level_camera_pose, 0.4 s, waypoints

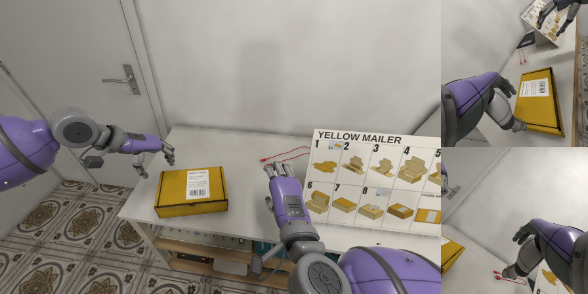R 127 366 262, 1 66 75, 1 -75 66, 66, tips 15 7 125, 21 88 126, 4 88 126, -13 87 122. L -186 377 331, 4 100 4, -79 6 -61, 64, tips 15 -8 125, 21 -87 126, 4 -87 125, -13 -86 122. Base. Camera 1311, 0 67 75, 100 0 0
R532592316501566575501425566066t500500500i500500500m500500500r500500500 L454594333504600504421506439064t500500500i500500500m500500500r500500500 B500500500

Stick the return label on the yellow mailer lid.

R535590315501567575501425567087t500490499i500509499m500510500r500511500 L436590320515599500427511432086t500512499i500489500m500489500r500488499
